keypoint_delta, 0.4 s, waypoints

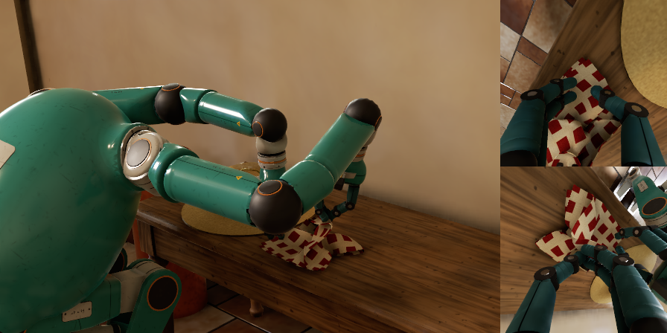R 109 691 1600, -31 93 20, -93 -34 16, 0, tips 0 -5 147, 12 5 147, -12 7 148. L 0 740 1647, 0 100 -1, 24 1 97, 19, tips 0 19 145, 12 -18 147, -12 -18 147. Camera 1243, -3 34 94, 100 8 0

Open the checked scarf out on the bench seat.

R500499500504502500496499501t500514493i500491496m500488495 L502516500504499503498499495t500501499i500500500m500500500
